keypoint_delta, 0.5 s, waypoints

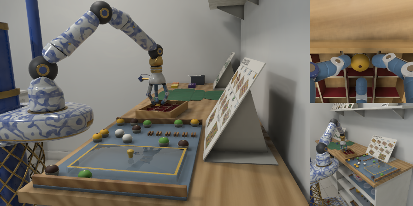R 5 260 1378, 0 100 0, 80 0 60, 36, tips 0 -26 146, 23 13 147, -23 13 147. Base. Camera 307, -1 19 98, 100 4 0

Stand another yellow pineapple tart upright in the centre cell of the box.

R500476500497499498504499503t500500500i500500500m500499500 B500500500
